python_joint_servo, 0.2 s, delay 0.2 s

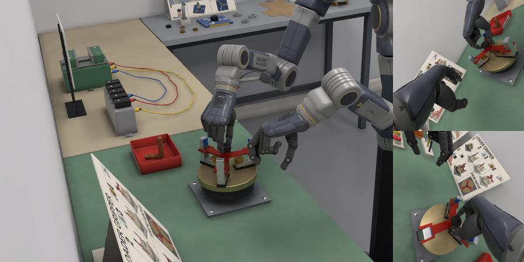R joints -18 37 -23 80 19 -77 -8, 496 112 1004, 0 0 -100, 64 77 0, 15, tips 15 25 124, 15 67 126, 7 45 62, -10 42 56, -22 42 51. L joints 82 11 -52 120 39 -85 -43, 431 297 1041, 25 6 -97, -89 42 -20, 46, tips 15 -16 125, 24 -77 125, 6 -77 125, -10 -40 66, -21 -39 59. Torso joints 704. Base. Camera 785 1346 1673, -15 -88 -44, -97 21 -8
right.servo_j([-0.306, 0.638, -0.397, 1.403, 0.340, -1.350, -0.132])
right.gripper.move(0.015)
right.move_thumb(0.015, 0.025, 0.124)
right.move_index(0.015, 0.067, 0.126)
right.move_middle(0.007, 0.045, 0.062)
right.move_ring(-0.010, 0.042, 0.056)
right.move_little(-0.022, 0.042, 0.051)
left.servo_j([1.425, 0.186, -0.910, 2.101, 0.685, -1.485, -0.748])
left.gripper.move(0.046)
left.move_thumb(0.015, -0.016, 0.125)
left.move_index(0.024, -0.077, 0.125)
left.move_middle(0.006, -0.077, 0.125)
left.move_ring(-0.010, -0.040, 0.066)
left.move_little(-0.021, -0.039, 0.059)
torso.move(0.704)
base.move(0.000, 0.000, 0.000)

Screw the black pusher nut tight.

right.servo_j([-0.306, 0.638, -0.397, 1.402, 0.340, -1.351, -0.132])
right.gripper.move(0.021)
right.move_thumb(0.006, 0.022, 0.125)
right.move_index(0.023, 0.069, 0.126)
right.move_middle(0.007, 0.044, 0.067)
right.move_ring(-0.010, 0.041, 0.060)
right.move_little(-0.022, 0.041, 0.054)
left.gripper.move(0.047)
left.move_thumb(0.015, -0.017, 0.125)
left.move_index(0.023, -0.078, 0.126)
left.move_ring(-0.010, -0.041, 0.065)
